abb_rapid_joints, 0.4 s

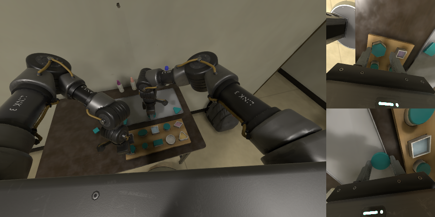R joints 83 -13 -116 64 -65 4 77, 512 47 49, 0 0 -100, -100 -4 0, 52. L joints 85 16 -122 136 -70 -28 129, 301 166 75, 1 0 -100, 98 21 1, 53. Torso joints 754. Base. Camera 121 -4 688, 56 -3 -83, -5 -100 0
T_ROB_R: MoveAbsJ [83.0,-12.6,-116.4,64.1,-64.6,4.4,77.0], vmax, fine, tool0;
T_ROB_R: g_MoveTo 52.4;
T_ROB_L: MoveAbsJ [84.5,15.9,-121.5,136.4,-70.1,-27.5,129.2], vmax, fine, tool0;
T_ROB_L: g_MoveTo 53.2;
Set_torso [754.1];
Set_base [0.0,0.0,0.0];

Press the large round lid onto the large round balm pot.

T_ROB_R: MoveAbsJ [85.8,-4.4,-111.3,86.2,-68.7,-2.7,88.3], vmax, fine, tool0;
T_ROB_R: g_MoveTo 42.6;
T_ROB_L: MoveAbsJ [87.4,34.0,-121.1,132.5,-66.6,-23.3,115.7], vmax, fine, tool0;
T_ROB_L: g_MoveTo 46.2;
